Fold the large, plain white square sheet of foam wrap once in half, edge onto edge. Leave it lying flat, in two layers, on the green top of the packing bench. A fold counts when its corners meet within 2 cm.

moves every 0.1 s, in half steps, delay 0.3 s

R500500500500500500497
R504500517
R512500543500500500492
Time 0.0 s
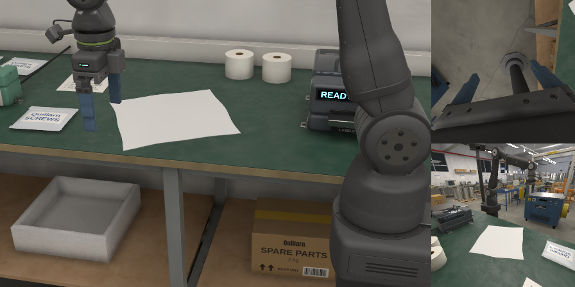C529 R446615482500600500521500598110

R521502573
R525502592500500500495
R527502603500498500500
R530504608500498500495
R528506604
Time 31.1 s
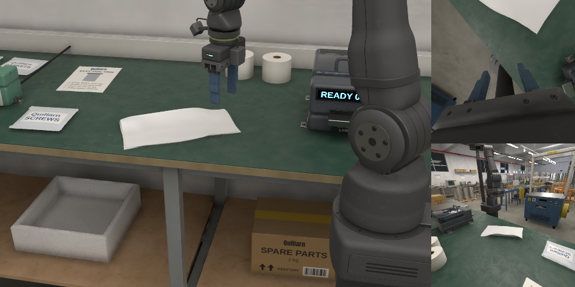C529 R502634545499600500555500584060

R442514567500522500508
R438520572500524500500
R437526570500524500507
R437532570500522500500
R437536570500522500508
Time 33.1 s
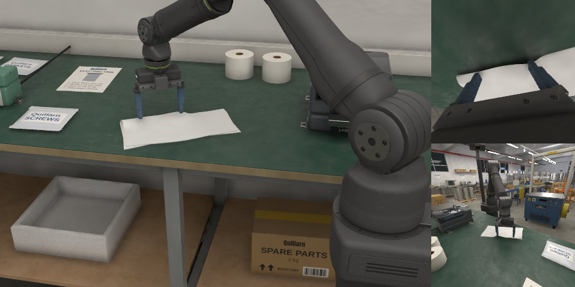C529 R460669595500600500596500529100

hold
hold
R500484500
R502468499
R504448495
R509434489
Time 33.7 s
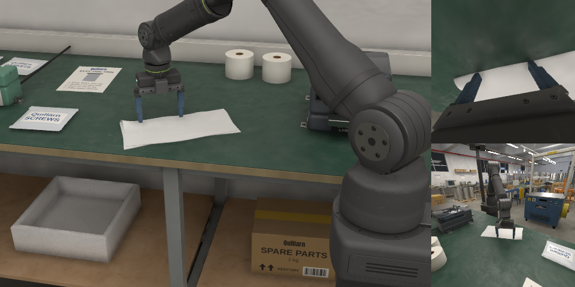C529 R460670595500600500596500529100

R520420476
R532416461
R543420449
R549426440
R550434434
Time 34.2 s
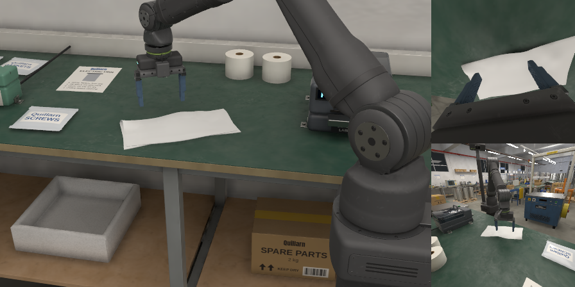C529 R464653591500600500596500529100

R552440428
R553450425
R550458424
R538468432
R525480449
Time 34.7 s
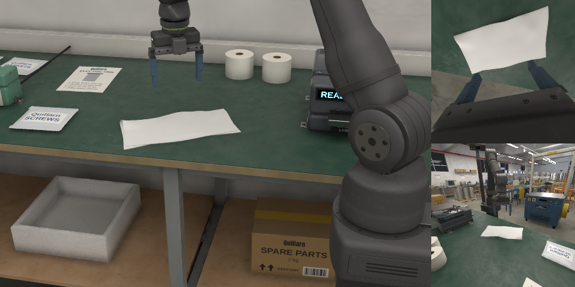C529 R477635573499600501596500529100

R512492472
R505498489
hold
hold
hold
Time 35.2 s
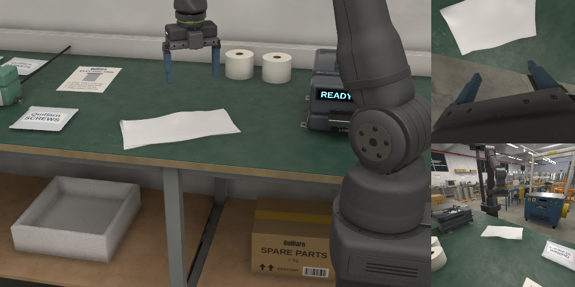C529 R484629560500600500596500529100

hold
hold
hold
hold
hold
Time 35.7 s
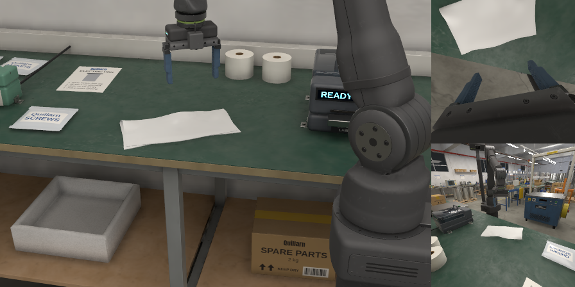C529 R484629560500600500596500529100

hold
hold
hold
hold
hold
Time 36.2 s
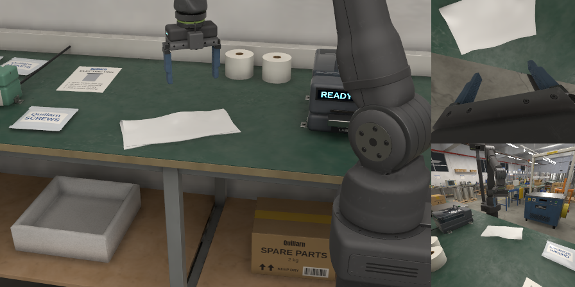C529 R484629560500600500596500529100

done
